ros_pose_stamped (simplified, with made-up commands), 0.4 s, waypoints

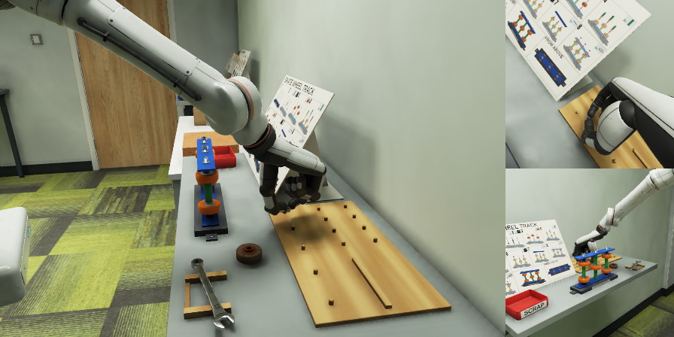R 706 -200 830, 4 0 -100, 100 6 4, 0, tips 24 51 154, 26 78 157, 9 63 91, -15 60 82, -31 59 74. Base. Camera 313 -785 1192, 43 83 -35, 88 -47 -2
pose: {position: {x: 0.7060, y: -0.2002, z: 0.8295}, orientation: {x: 0.685, y: 0.728, z: 0.016, w: 0.014}}
gripper: {position: 0.0000}
thumb: {thumb_x: 0.0240, thumb_y: 0.0506, thumb_z: 0.1544}
index: {index_x: 0.0260, index_y: 0.0783, index_z: 0.1566}
middle: {middle_x: 0.0094, middle_y: 0.0628, middle_z: 0.0912}
ring: {ring_x: -0.0145, ring_y: 0.0595, ring_z: 0.0822}
little: {little_x: -0.0308, little_y: 0.0589, little_z: 0.0741}
base: {forward: 0.0000, left: 0.0000, turn_left: 0.000}

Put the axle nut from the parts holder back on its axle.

pose: {position: {x: 0.6848, y: -0.1886, z: 0.9030}, orientation: {x: 0.700, y: 0.714, z: 0.017, w: 0.014}}
gripper: {position: 0.0002}
thumb: {thumb_x: 0.0250, thumb_y: 0.0538, thumb_z: 0.1530}
index: {index_x: 0.0265, index_y: 0.0744, index_z: 0.1547}
middle: {middle_x: 0.0094, middle_y: 0.0629, middle_z: 0.0911}
ring: {ring_x: -0.0148, ring_y: 0.0599, ring_z: 0.0822}
little: {little_x: -0.0303, little_y: 0.0589, little_z: 0.0738}
base: {forward: -0.0001, left: -0.0001, turn_left: 0.000}
